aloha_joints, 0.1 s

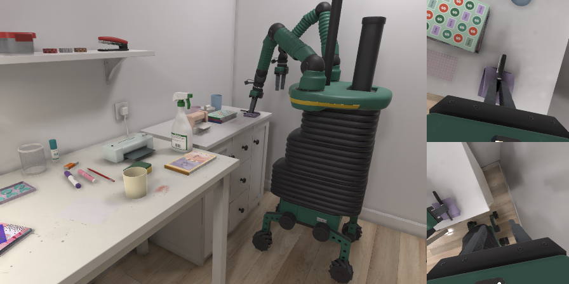R joints 54 20 41 127 -21 39 11, 380 -299 922, 0 0 -100, -16 -99 0, 60. L joints -28 54 15 92 -39 31 70, 489 -97 789, 20 1 -98, 4 -100 0, 10. Torso joints 620. Base. Camera -278 1629 1241, 49 -80 -34, -85 -53 2
[-0.482, 0.945, 0.257, 1.601, -0.676, 0.547, 1.226, 0.09, 0.946, 0.347, 0.716, 2.221, -0.363, 0.684, 0.184, 0.55, 0.620, 0.000, 0.000, 0.000]

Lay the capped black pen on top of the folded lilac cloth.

[-0.484, 0.951, 0.252, 1.600, -0.678, 0.538, 1.228, 0.00, 0.946, 0.347, 0.716, 2.221, -0.363, 0.685, 0.183, 0.55, 0.620, 0.000, 0.000, 0.000]
